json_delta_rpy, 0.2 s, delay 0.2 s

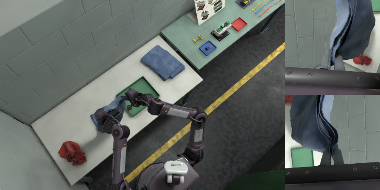R 609 -80 826, 67 31 -67, 70 1 71, 7. L 610 84 833, 67 -9 -74, -74 1 -67, 7. Base. Camera 140 170 2206, 27 -24 -93, -63 -77 1

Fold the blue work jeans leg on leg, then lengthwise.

{"right": {"position": {"x": -11.0, "y": -0.1, "z": -0.5}, "grip": 0.05}, "left": {"position": {"x": -10.2, "y": -0.3, "z": -1.9}, "grip": 0.05}}
